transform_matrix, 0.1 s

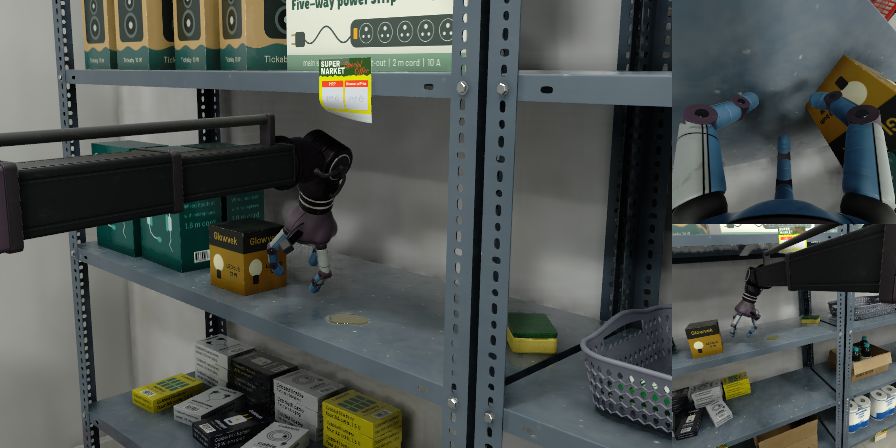R 518 779 50, -18 42 -89, -55 70 44, 66, tips 0 -41 146, 35 21 147, -35 21 146. Camera 630 -589 417, -4 98 -20, 100 4 0
matrix: -0.812 -0.554 -0.183 0.518 -0.574 0.705 0.417 0.779 -0.102 0.444 -0.890 0.050; gripper: 0.066; thumb: 0.000 -0.041 0.146; index: 0.035 0.021 0.147; middle: -0.035 0.021 0.146

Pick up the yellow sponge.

matrix: -0.855 -0.511 -0.088 0.553 -0.486 0.731 0.478 0.769 -0.180 0.452 -0.874 0.053; index: 0.036 0.021 0.147; middle: -0.036 0.021 0.147
